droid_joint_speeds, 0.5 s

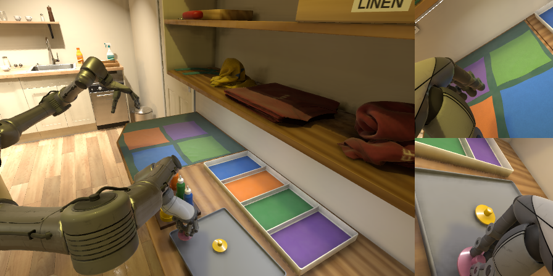R joints 94 78 -99 111 -115 83 -69, 575 -372 54, 0 0 -100, 57 -82 0, 7, tips 16 35 134, 26 57 137, 7 58 135, -11 44 63. L joints 74 62 -34 116 71 -103 61, 637 243 302, 0 0 -100, -100 0 0, 104, tips 9 10 133, 25 -112 135, 7 -113 135, -11 -113 131. Torso joints 581. Base. Camera 280 -839 699, 56 69 -46, 78 -62 2

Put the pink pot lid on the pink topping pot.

[0.21, -0.13, 0.08, 0.06, 0.20, 0.24, 0.10, 1.00, 0.000, 0.004, -0.002, 0.000, 0.000, 0.001, -0.001, 0.002, 0.001, -0.001, 0.004, -0.004, 0.00, 0.00, 0.00, 0.00, 0.00, 0.00, 0.00, 0.00, 0.000, 0.000, 0.000, 0.000, 0.000, 0.000, 0.000, 0.000, 0.000, 0.000, 0.000, 0.000, 0.000, 0.000, 0.000, 0.000]
